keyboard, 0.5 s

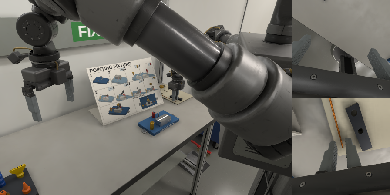R 206 546 1067, 0 100 0, 71 0 70, 17. L -247 273 461, 0 100 0, 38 0 93, 110. Base. Camera 575, 2 46 89, 100 -4 0

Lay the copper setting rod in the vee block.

R> f7
